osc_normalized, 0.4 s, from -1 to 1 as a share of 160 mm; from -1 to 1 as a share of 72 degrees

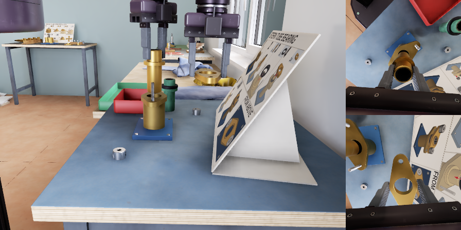R 562 -91 177, -1 0 -100, 100 -3 -1, 59. L 438 -2 205, 0 0 -100, 72 69 0, 37. Base. Camera 474 -697 273, 2 95 -31, 100 -1 2

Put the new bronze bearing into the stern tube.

[-0.003, -0.001, 0.002, 0.000, 0.000, 0.000, 0.11, -0.001, 0.000, -0.035, 0.000, 0.000, 0.000, 1.00, 0.000, 0.000, 0.000]
